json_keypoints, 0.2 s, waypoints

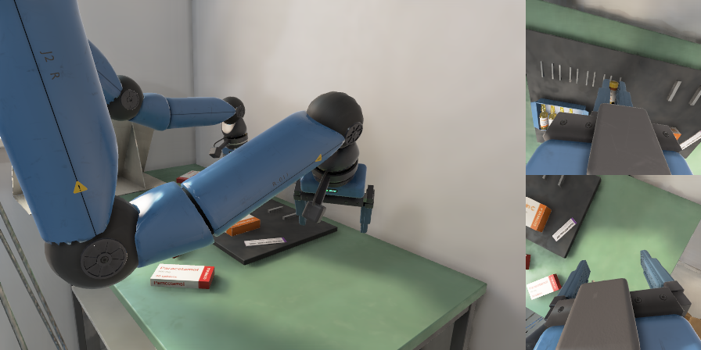R 528 -209 145, 44 31 -84, 58 -82 0, 94. L 692 274 57, 19 0 -98, 3 -100 0, 15. Base. Camera 27 -622 405, 61 74 -28, 77 -63 2
{"right": {"points": [475.0, -246.8, 245.9, 495.4, -162.4, 145.3, 560.9, -255.6, 145.0]}, "left": {"points": [668.5, 273.7, 174.4, 692.1, 256.3, 56.7, 691.2, 291.6, 56.6]}, "base": [0.0, 0.0, 0.000]}

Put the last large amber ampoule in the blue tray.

{"right": {"points": [475.1, -246.6, 246.0, 495.6, -162.3, 145.4, 561.1, -255.5, 145.1]}, "left": {"points": [661.0, 278.6, 189.6, 684.4, 262.2, 71.9, 677.6, 294.8, 70.7]}, "base": [-0.2, -0.4, 0.000]}
